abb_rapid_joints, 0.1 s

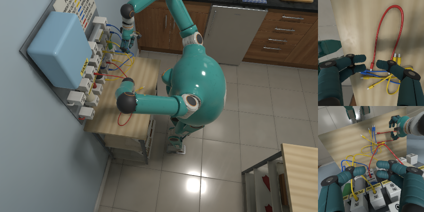R joints 147 63 -105 100 136 -79 -18, 408 -91 1216, 7 17 -98, 24 95 19, 21, tips 0 -20 129, 12 19 130, -12 19 130. L joints 129 53 -122 122 -71 51 72, 362 125 938, -3 1 -100, 99 -10 -3, 20, tips 0 19 130, 12 -18 130, -12 -18 130. Torso joints 473. Base. Camera 94 749 2109, 7 -48 -88, -99 -15 0
T_ROB_R: MoveAbsJ [147.1,62.9,-104.6,99.6,135.9,-79.0,-17.7], vmax, fine, tool0;
T_ROB_R: g_MoveTo 21.3;
T_ROB_R: Set_thumb [0.0,-19.6,128.6];
T_ROB_R: Set_index [11.5,18.9,130.3];
T_ROB_R: Set_middle [-11.5,18.8,130.2];
T_ROB_L: MoveAbsJ [129.3,52.8,-121.9,122.3,-71.0,51.1,71.7], vmax, fine, tool0;
T_ROB_L: g_MoveTo 20.2;
T_ROB_L: Set_thumb [0.0,19.4,129.6];
T_ROB_L: Set_index [11.5,-17.9,130.4];
T_ROB_L: Set_middle [-11.5,-17.8,130.2];
Set_torso [473.1];
Set_base [0.0,0.0,0.0];

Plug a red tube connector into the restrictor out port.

T_ROB_R: MoveAbsJ [149.5,66.3,-106.1,104.5,135.7,-82.4,-11.5], vmax, fine, tool0;
T_ROB_R: g_MoveTo 18.8;
T_ROB_R: Set_thumb [0.0,-17.6,127.6];
T_ROB_R: Set_index [11.5,16.9,129.3];
T_ROB_R: Set_middle [-11.5,16.8,129.2];
T_ROB_L: MoveAbsJ [126.9,49.1,-121.3,120.5,-72.9,49.7,70.9], vmax, fine, tool0;
T_ROB_L: g_MoveTo 19.4;
T_ROB_L: Set_thumb [0.0,18.4,129.6];
T_ROB_L: Set_index [11.5,-17.7,130.5];
T_ROB_L: Set_middle [-11.5,-18.1,130.0];
